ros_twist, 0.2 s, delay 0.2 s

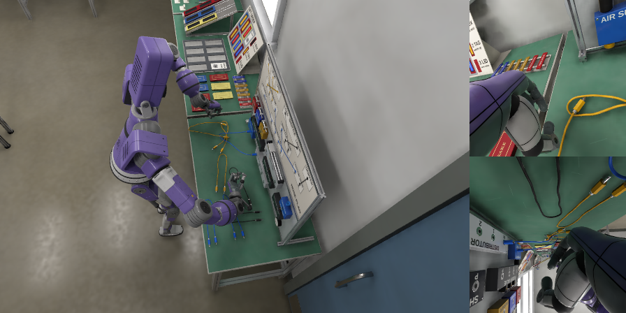R 457 -151 146, 52 76 39, -32 60 -73, 6, tips 18 32 106, 18 62 107, 6 44 74, -10 41 66. L 386 306 60, 7 -9 -99, -84 -54 -1, 9, tips 17 -30 106, 18 -65 108, 6 -43 74, -10 -40 66. Base. Camera 153 -886 1576, 17 50 -85, 98 -19 8

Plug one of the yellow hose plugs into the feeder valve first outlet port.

right_twist: {linear: {x: 0.000, y: 0.000, z: 0.000}, angular: {x: 0.00, y: 0.00, z: 0.00}}
right_gripper: {position: 0.007}
right_thumb: {thumb_x: 0.000, thumb_y: 0.000, thumb_z: 0.000}
right_index: {index_x: 0.000, index_y: 0.000, index_z: 0.000}
right_middle: {middle_x: 0.000, middle_y: 0.000, middle_z: 0.000}
right_ring: {ring_x: 0.000, ring_y: 0.000, ring_z: 0.000}
left_twist: {linear: {x: 0.071, y: -0.035, z: -0.018}, angular: {x: -0.05, y: -0.03, z: 0.61}}
left_gripper: {position: 0.009}
left_thumb: {thumb_x: 0.000, thumb_y: 0.000, thumb_z: 0.000}
left_index: {index_x: 0.000, index_y: 0.000, index_z: 0.000}
left_middle: {middle_x: 0.000, middle_y: 0.000, middle_z: 0.000}
left_ring: {ring_x: 0.000, ring_y: 0.000, ring_z: 0.000}
cmd_vel: {linear: {x: 0.000, y: 0.000}, angular: {z: 0.00}}
